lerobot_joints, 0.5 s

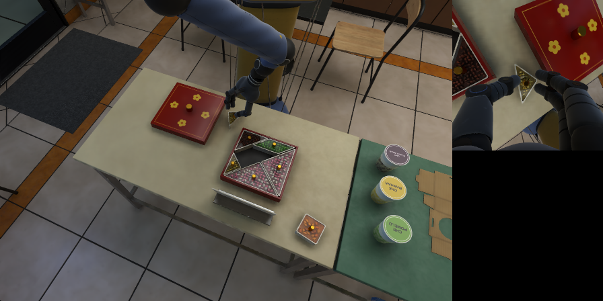R joints 93 15 -134 122 -75 -17 -20, 512 -187 895, 6 -39 -92, -80 -57 20, 28, tips 0 -26 177, 15 24 178, -15 25 178. Torso joints 883. Base. Camera 1228 -213 1817, -48 -1 -88, -1 100 0
{"j1.pos": 92.6, "j2.pos": 14.8, "j3.pos": -133.7, "j4.pos": 122.3, "j5.pos": -75.4, "j6.pos": -17.0, "j7.pos": -20.0, "grip.pos": 18, "thumb_x.pos": 0.0, "thumb_y.pos": -25.7, "thumb_z.pos": 176.6, "index_x.pos": 15.2, "index_y.pos": 24.0, "index_z.pos": 178.2, "middle_x.pos": -15.2, "middle_y.pos": 25.0, "middle_z.pos": 178.0, "t1.pos": 882.7, "forward.pos": 0.0, "left.pos": 0.0, "turn_left.pos": 0.0}

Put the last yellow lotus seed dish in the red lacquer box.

{"j1.pos": 91.6, "j2.pos": 15.1, "j3.pos": -134.0, "j4.pos": 121.7, "j5.pos": -74.8, "j6.pos": -17.6, "j7.pos": -20.3, "grip.pos": 18, "thumb_x.pos": 0.0, "thumb_y.pos": -26.6, "thumb_z.pos": 176.3, "index_x.pos": 15.2, "index_y.pos": 24.3, "index_z.pos": 178.2, "middle_x.pos": -15.2, "middle_y.pos": 25.4, "middle_z.pos": 178.0, "t1.pos": 882.0, "forward.pos": 0.0, "left.pos": 0.0, "turn_left.pos": 0.0}
